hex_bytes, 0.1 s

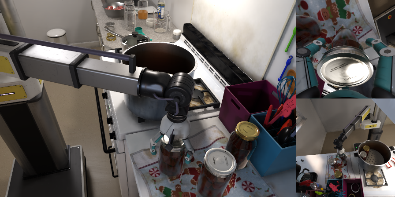R 91 594 445, 1 100 0, -68 1 73, 111, tips 0 -64 147, 55 32 147, -55 31 147. Camera 1627, 1 65 76, 100 -1 0

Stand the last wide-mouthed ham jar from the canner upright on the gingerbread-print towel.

7FE7FE785800800800377800800800800800800800800800
